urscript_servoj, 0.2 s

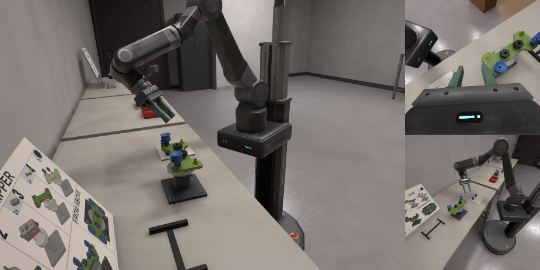R joints 12 42 66 31 100 47, 533 -37 1061, -32 59 -74, 88 48 0, 43. Torso joints 487. Base. Camera 1111 656 1323, -69 -64 -35, -67 74 -5
servoj([0.2034, 0.7344, 1.1565, 0.5492, 1.7514, 0.8246])
rq_move(156)
set_torso([0.487])
set_base([0.000, 0.000, 0.0000])

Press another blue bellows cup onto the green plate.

servoj([0.1657, 0.7774, 1.1094, 0.4300, 1.8660, 0.6250])
rq_move(140)
set_base([0.000, 0.000, 0.0004])
